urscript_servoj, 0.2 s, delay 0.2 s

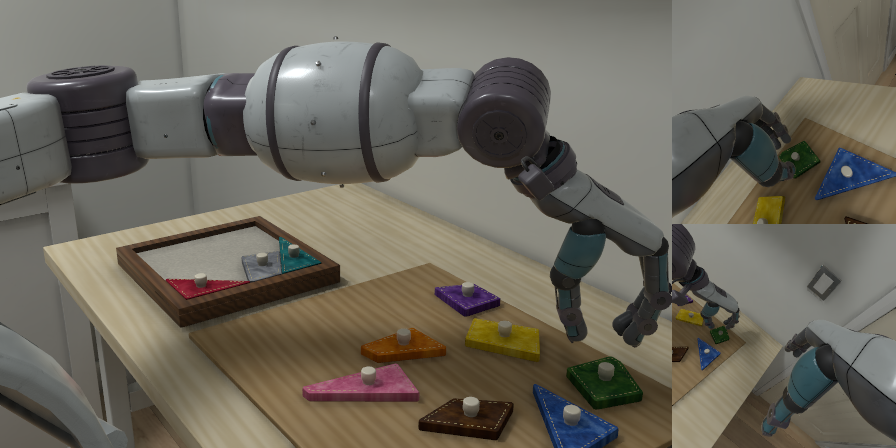R joints 104 79 -30 124 -102 101 -134, 594 -429 289, 0 0 -100, 99 -17 0, 119, tips 21 -13 152, 30 130 154, 6 130 155. L joints 127 12 -86 83 74 -61 27, 810 -229 82, 0 1 -100, -67 74 1, 34, tips 21 -31 153, 34 -85 155, 9 -85 154. Torso joints 280. Base. Camera 60 -452 476, 74 57 -36, 60 -80 -1
servoj([1.8223, 1.3746, -0.5274, 2.1570, -1.7753, 1.7561, -2.3379]) # right
rq_move(0) # right
set_thumb([0.021, -0.013, 0.152]) # right
set_index([0.030, 0.130, 0.154]) # right
set_middle([0.006, 0.130, 0.155]) # right
servoj([2.2102, 0.2068, -1.5015, 1.4551, 1.2867, -1.0668, 0.4749]) # left
rq_move(183) # left
set_thumb([0.021, -0.031, 0.153]) # left
set_index([0.034, -0.085, 0.155]) # left
set_middle([0.009, -0.085, 0.154]) # left
set_torso([0.280])
set_base([0.000, 0.000, 0.0000])

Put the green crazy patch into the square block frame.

servoj([1.8217, 1.3765, -0.5262, 2.1567, -1.7733, 1.7537, -2.3379]) # right
servoj([2.1894, 0.1948, -1.5020, 1.4357, 1.2940, -1.0357, 0.4311]) # left
rq_move(182) # left
set_middle([0.009, -0.085, 0.155]) # left
set_base([0.000, 0.000, -0.0001])
